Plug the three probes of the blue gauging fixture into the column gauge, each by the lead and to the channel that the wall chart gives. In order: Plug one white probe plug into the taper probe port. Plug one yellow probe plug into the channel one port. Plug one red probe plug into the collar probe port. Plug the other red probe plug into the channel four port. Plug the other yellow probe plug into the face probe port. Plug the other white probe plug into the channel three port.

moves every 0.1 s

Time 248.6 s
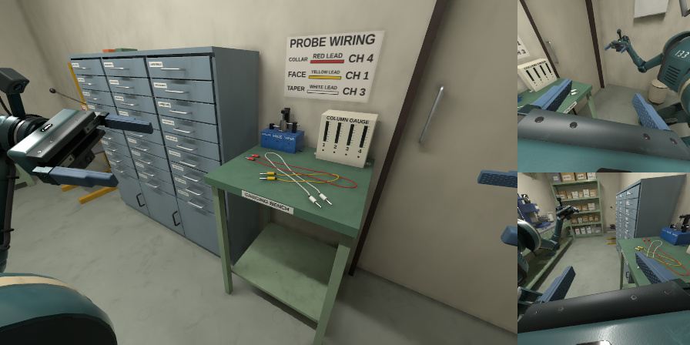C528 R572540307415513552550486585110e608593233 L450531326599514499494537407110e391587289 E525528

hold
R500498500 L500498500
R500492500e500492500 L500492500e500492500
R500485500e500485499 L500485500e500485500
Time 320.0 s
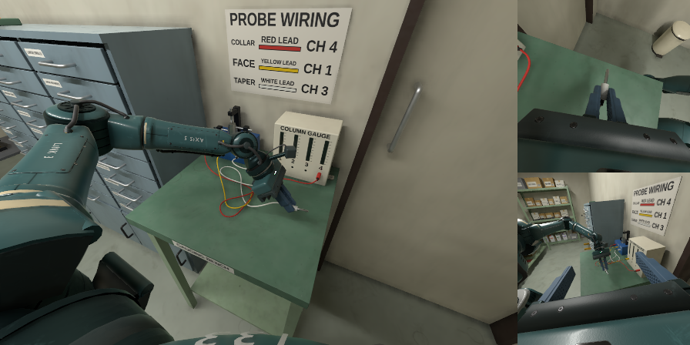C538 R579536301420513559558486580110e608590224 L522605345560579483470502404013e420541334 E530538

L510499516500481500500
L509499516500480500500
L508499515501481500500
L507500515501481500500
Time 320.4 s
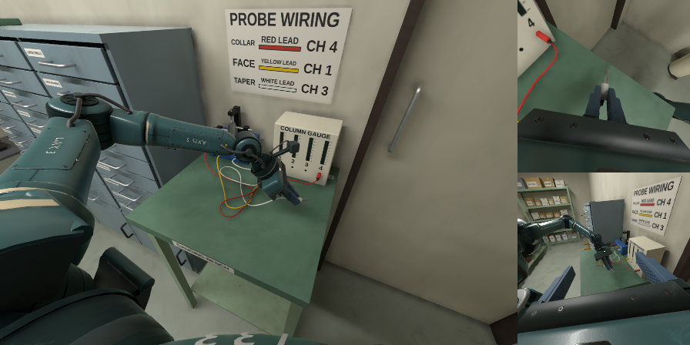C538 R579536301420513559558486580110e608590224 L525604352562579502499503400013e422538335 E530538

L507500516500480500500
L507500516500480500500e512492504
L507500516500480500500e512493504
L505502515500481500500e513498504
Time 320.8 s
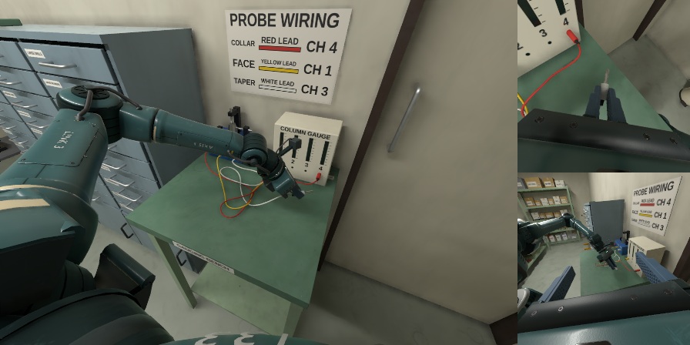C538 R579537301421513559558486580110e608590224 L528605358559579520528503404013e426535336 E530538

L504503516500480500500e512502504
L504502516500480500500e512503504
L504503515500481499500e513504504
L504504515500480499500
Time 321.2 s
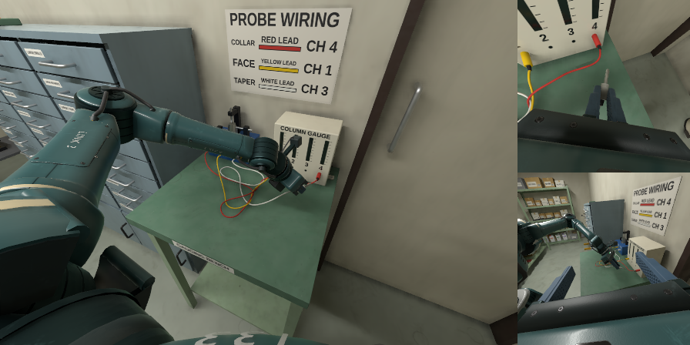C538 R579537301420513559558486580110e608590224 L530606365551578536555503416013e431536338 E530538

L504504515500480500500
L503505515500481500500
L502506515500481500500
L501507515500481500500
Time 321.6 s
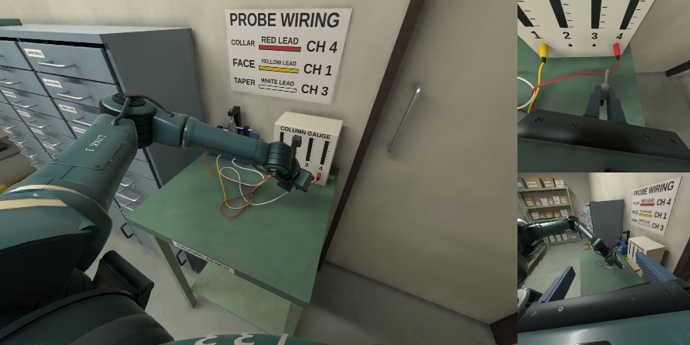C538 R579537301421513559558486580110e608590224 L531608371538578549577503436013e439540340 E530538

L502509515500481500500
L503509515500483500500e521506503
L504508515500487500500e520503502
L505505515500491500500
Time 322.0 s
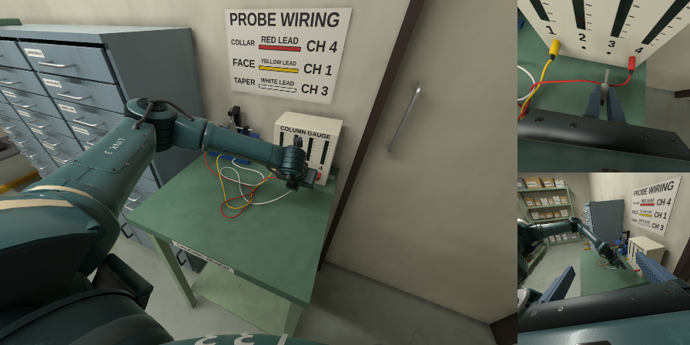C538 R579536301421513559558486580110e608590224 L533612378526578556589502455013e447542341 E530538

L505503513
L504500510500499500500
L502499506
hold
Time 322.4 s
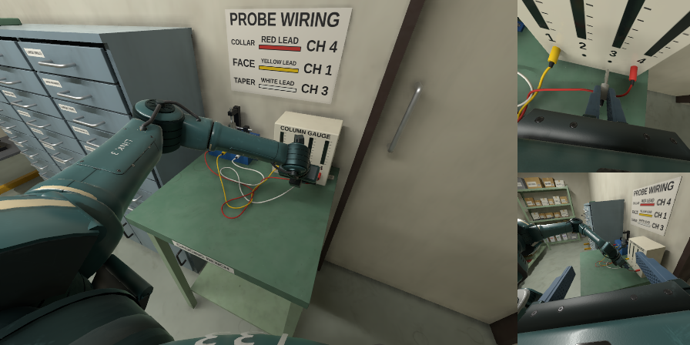C538 R579536301420513559558486580110e608590224 L534612381525579557590503457013e451543341 E530538

hold
L503501504
L505502509
L506502510
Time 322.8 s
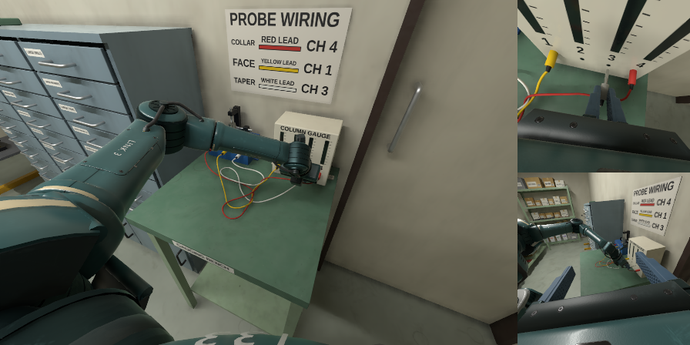C538 R579536301421513559558486580110e608590224 L536613384525579557590502457013e452543341 E530538

L505501509
L505500511
L506500514
L508501519
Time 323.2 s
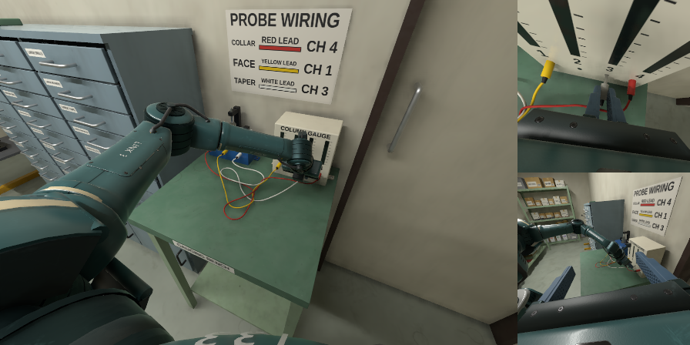C538 R579536301421513559558486580110e608590224 L538612389525578557590503457013e455544341 E530538

L508502516
L507501514
L507500515
L505500510
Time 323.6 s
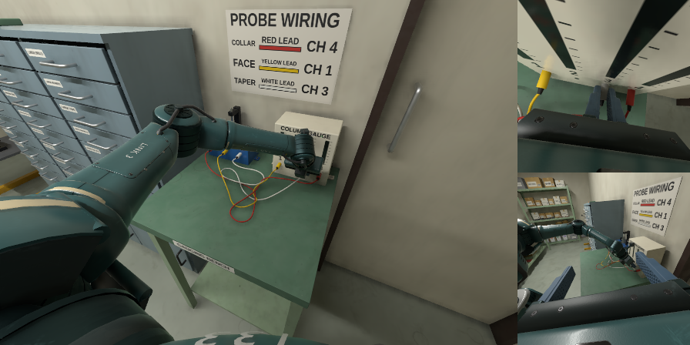C538 R579536301421513559558486580110e608590224 L540613393524580556590503457013e459545341 E530538

L504500508
L502500504
L500500499
hold
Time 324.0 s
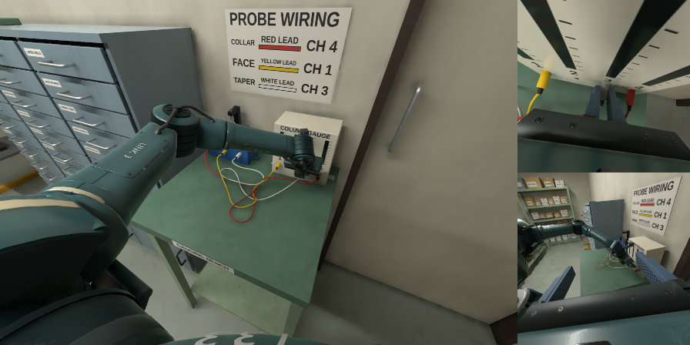C538 R579536301420513559558486580110e608590224 L539613392524579556590503457013e458545340 E530538

L501500499
L501500499
hold
L501500499501500500514
hold
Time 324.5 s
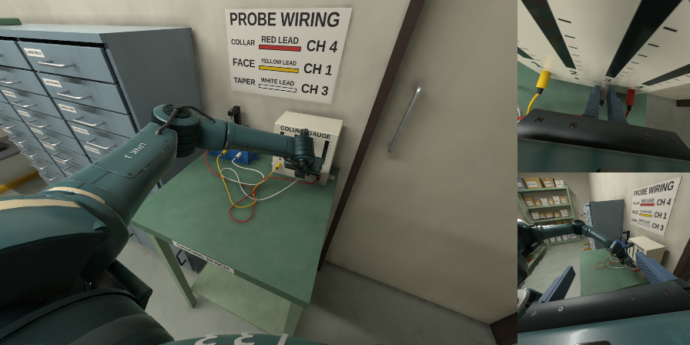C538 R579536301420513559558486580110e608590224 L540613392524579557590503457019e458545340 E530538

L500500499
hold
hold
hold
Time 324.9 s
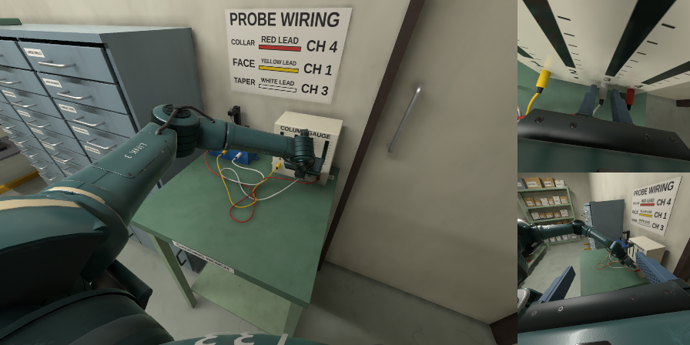C538 R579536301420513559558486580110e608590224 L540613392525578557590503457027e458545340 E530538

Re500500499 L498493498500500500515e497492500
L494483495500500500524
L486472491501500499500
L476467487502500499500
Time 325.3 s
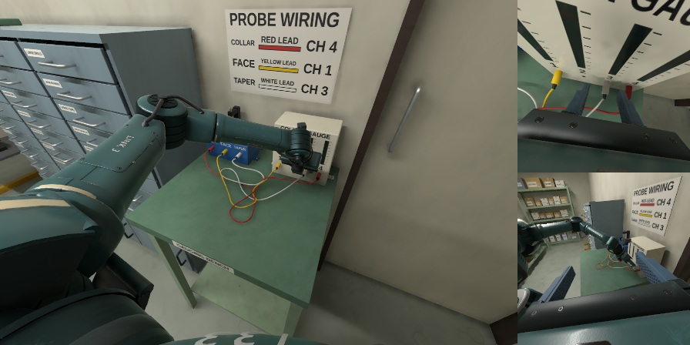C538 R579537301420513559558486580110e608590224 L535604389525577558590503457051e453541341 E530538

L467469485502500499500
L459475484502500499500
L453481485502500499500e450491490
L450485486502500499500e447492485
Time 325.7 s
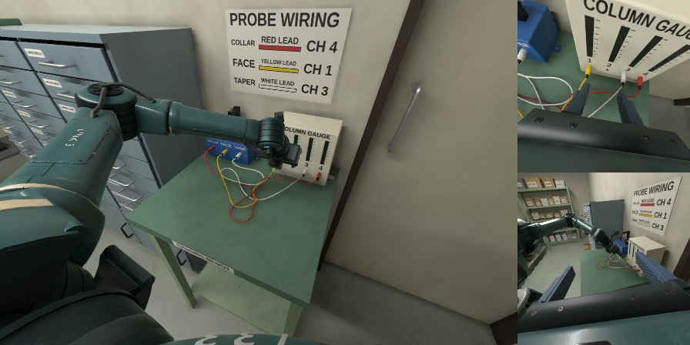C538 R579537301420513559558486580110e608590224 L517594382527575561590503457051e433535338 E530538

L449487486502500499500
L449488485502500500500
L455488486502500500500
L463490488
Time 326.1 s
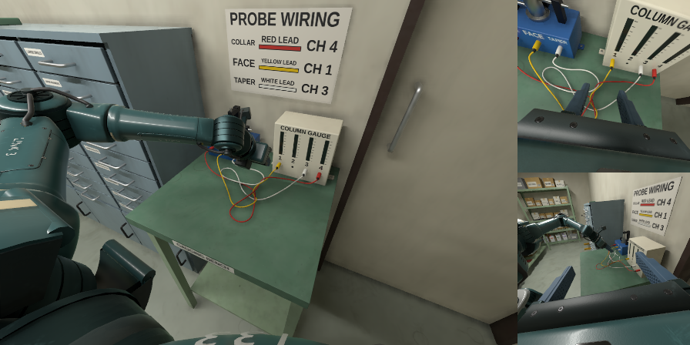C538 R579536301420513559558486580110e608589224 L497588376528572563590503457051e411535329 E530538

L474492492501500500500
L485495496
L493498498
hold
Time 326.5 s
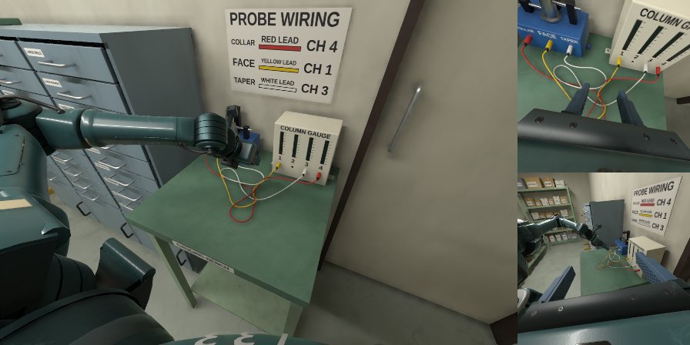C538 R579536301420513559558486580110e608589224 L491586374528572564590503457051e403536323 E530538

hold
hold
hold
hold
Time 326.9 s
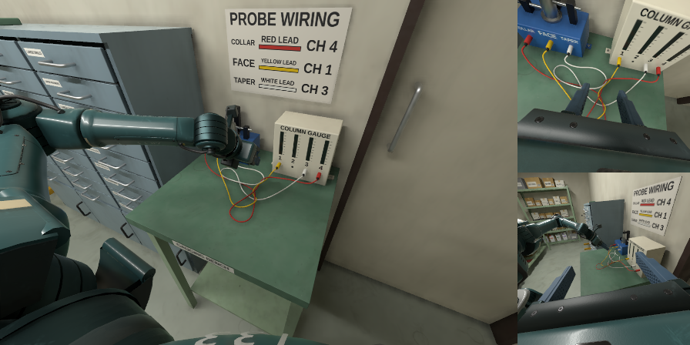C538 R579536301420513559558486580110e608589224 L491586374528572563590503457051e403536323 E530538

hold
hold
